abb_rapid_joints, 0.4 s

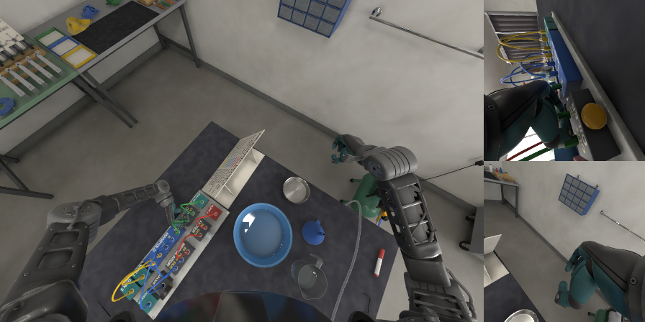R joints -7 45 6 127 34 -78 39, 469 -348 381, 4 16 -99, 97 -24 0, 12, tips 17 28 107, 17 66 107, 7 44 74, -10 41 66. L joints 44 42 -112 56 135 -81 135, 229 275 59, -23 -82 -53, 96 -27 0, 4, tips 17 -33 106, 18 -61 107, 6 -43 70, -10 -41 61. Torso joints 559. Base. Head 0 69. Camera 216 0 947, 36 0 -93, 0 -100 0
T_ROB_R: MoveAbsJ [-6.9,44.6,5.9,127.4,34.3,-78.1,39.3], vmax, fine, tool0;
T_ROB_R: g_MoveTo 12.1;
T_ROB_R: Set_thumb [17.3,27.9,106.6];
T_ROB_R: Set_index [17.4,66.3,107.4];
T_ROB_R: Set_middle [6.5,43.6,74.2];
T_ROB_R: Set_ring [-10.2,40.5,65.7];
T_ROB_L: MoveAbsJ [43.9,41.9,-111.8,56.5,134.9,-81.2,134.7], vmax, fine, tool0;
T_ROB_L: g_MoveTo 4.5;
T_ROB_L: Set_thumb [17.1,-32.7,106.3];
T_ROB_L: Set_index [18.0,-60.9,107.4];
T_ROB_L: Set_middle [6.3,-43.4,70.4];
T_ROB_L: Set_ring [-9.7,-40.6,60.6];
Set_torso [558.8];
Set_base [0.0,0.0,0.0];
Set_head [0.0,68.7];

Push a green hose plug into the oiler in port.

T_ROB_R: MoveAbsJ [-7.1,44.6,6.0,127.5,34.3,-78.1,39.3], vmax, fine, tool0;
T_ROB_R: g_MoveTo 11.6;
T_ROB_R: Set_thumb [17.3,28.0,106.6];
T_ROB_R: Set_index [17.2,66.2,107.3];
T_ROB_R: Set_middle [6.5,43.7,74.3];
T_ROB_R: Set_ring [-10.2,40.7,64.9];
T_ROB_L: MoveAbsJ [43.9,42.0,-111.8,56.8,134.9,-80.9,134.9], vmax, fine, tool0;
T_ROB_L: g_MoveTo 9.9;
T_ROB_L: Set_thumb [17.7,-28.8,106.7];
T_ROB_L: Set_index [17.5,-64.6,107.8];
T_ROB_L: Set_middle [5.8,-43.5,73.7];
T_ROB_L: Set_ring [-10.2,-40.5,69.8];
